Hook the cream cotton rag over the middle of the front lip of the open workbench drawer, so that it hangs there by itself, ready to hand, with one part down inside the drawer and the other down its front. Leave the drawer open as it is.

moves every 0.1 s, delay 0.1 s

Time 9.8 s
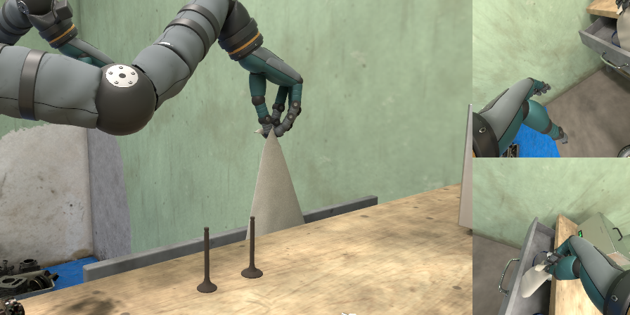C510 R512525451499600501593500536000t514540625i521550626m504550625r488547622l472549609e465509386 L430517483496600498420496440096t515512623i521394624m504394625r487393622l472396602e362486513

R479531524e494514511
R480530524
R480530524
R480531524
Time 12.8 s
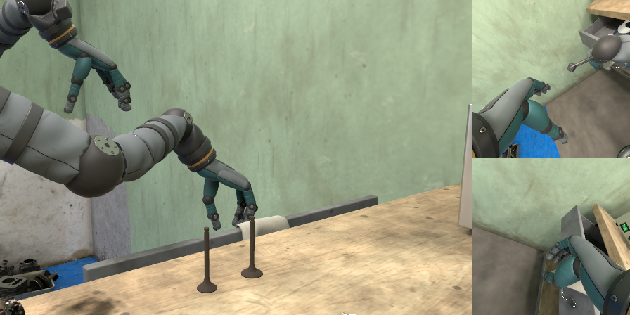C510 R494571474499600501593500536030t515524624i521570625m504569625r487568622l472571610e453529398 L430517483497600497420496440096t515512623i521394624m504394625r487393622l472396602e362486513

hold
R499493499t500495500i500505500m500505500r500506500l500506500
R499484499t500499500i500501500m500501500r500502500l500502500
R498472499t500494500i500506500m500506500r500506500l500506500
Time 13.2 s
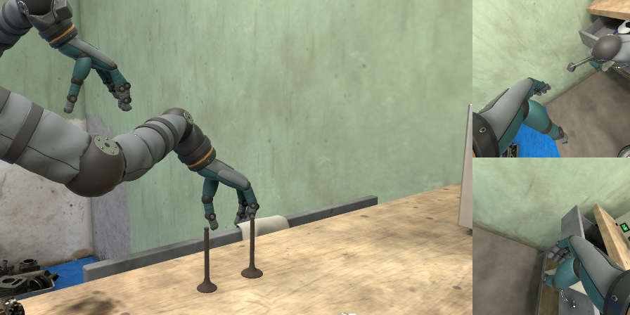C510 R494569474499600501593500536039t515519624i521574625m504574625r487575622l473577609e453528398 L430517483497600497420496440096t515512623i521394624m504394625r487393622l472396602e362486513

R497462500t500499500i500501500m500502500r500501500l500501500e508483503
R496454500t500494500i500506500m500507500r500506500l500506500
R495451500t500499500i500501500m500502500r500501500l500505500
R494452501t500494500i500506500m500505500r500506500l500505500
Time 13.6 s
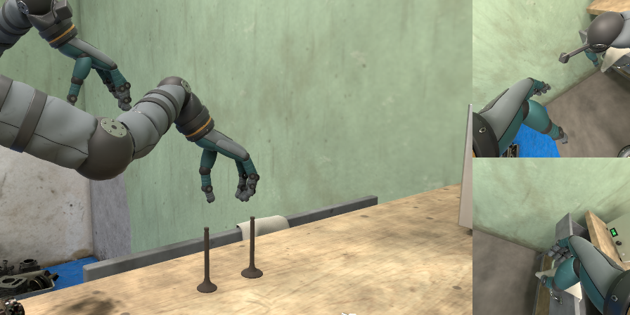C510 R493552474500600501593500536048t515515624i521579625m504580625r487579622l472582610e457521400 L430517483497600497420496440096t515512623i521394624m504394625r487393622l472396602e362486513

R494455500t500499500i500501500m500501500r500501500l500504500
R495463499t500494500i500506500m500505500r500506500l500503500
R496473500t500490500i500510500m500510500r500510500l501504499
R498485500t500485500i500515500m500514500r500515500l500509497
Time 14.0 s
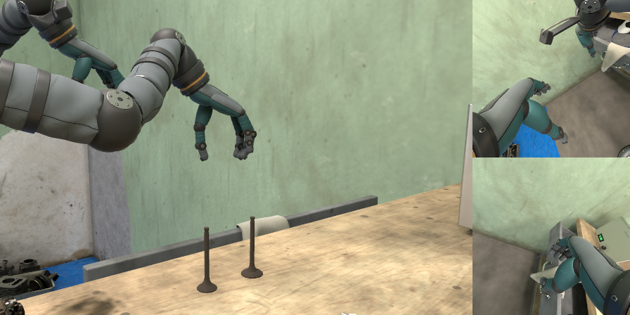C510 R491534475499600501593500536058t515511624i521584625m504584625r487584622l472588609e458513403 L430517483497600497420496440096t515512623i521394624m504394625r487393622l472396602e362486513

R499494499t500484500i500516500m500516500r500516500l500512495
Rt500484499i500511500m500515500r500514500l500511495
Rr500509500l500507496
Ri500504499l499506497
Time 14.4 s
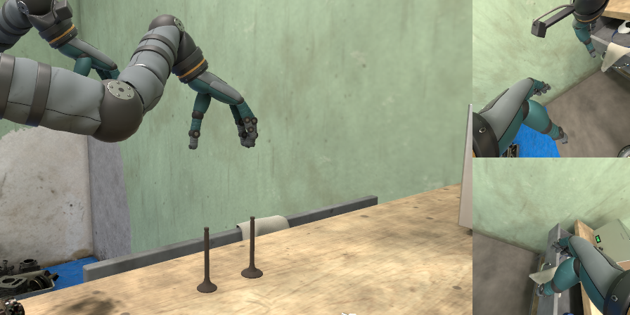C510 R491531475499600501593500536096t515490624i521603625m504604625r487604622l473600605e458512403 L430517483497600497420496440096t515512623i521394624m504394625r487393622l472396602e362486513

hold
hold
R499501498
hold
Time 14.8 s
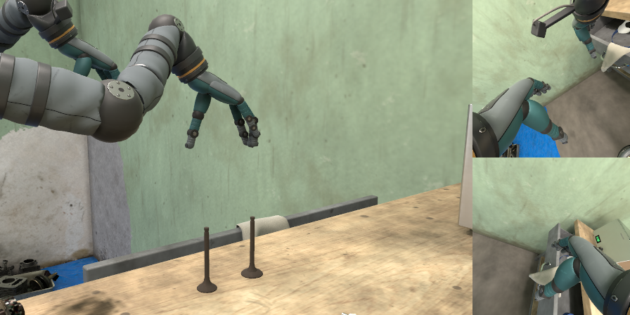C510 R491531475499600501593500536096t515488623i521605624m504606625r487607622l472604602e458512403 L430517483497600497420496440096t515512623i521394624m504394625r487393622l472396602e362486513

hold
hold
hold
hold
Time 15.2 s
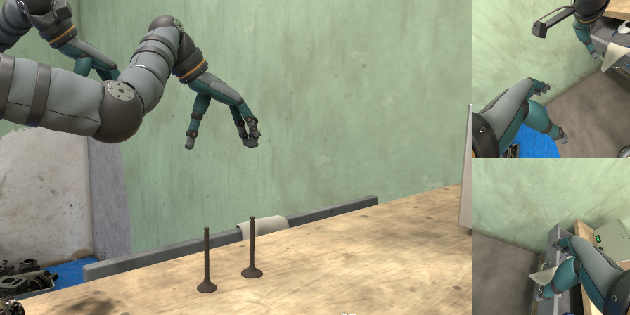C510 R491532475499600501593500536096t515488623i521606624m504606625r487607622l472605602e458513403 L430517483497600497420496440096t515512623i521394624m504394625r487393622l472396602e362486513

hold
hold
hold
hold
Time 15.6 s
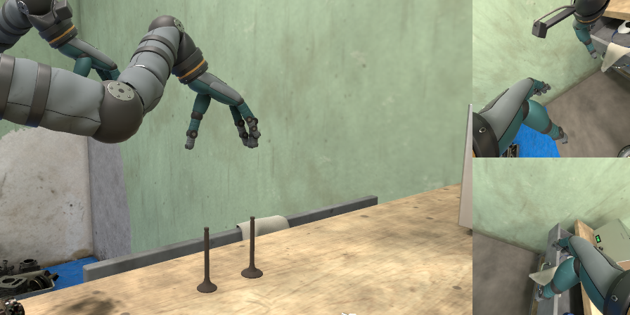C510 R491532475499600501593500536096t515488623i521606624m504606625r487607622l472605602e458513403 L430517483497600497420496440096t515512623i521394624m504394625r487393622l472396602e362486513

hold
hold
hold
hold
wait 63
done
